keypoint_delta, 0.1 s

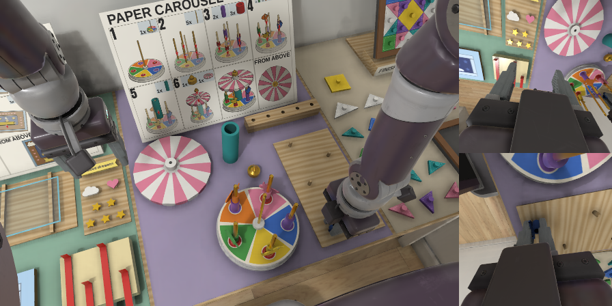R 212 634 212, 0 100 0, -31 0 95, 15. L -217 459 261, 0 100 0, 95 0 31, 66. Base. Camera 1469, 0 86 52, 100 0 0

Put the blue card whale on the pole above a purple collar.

R500473500498499505501499495 L500500500 B500500500
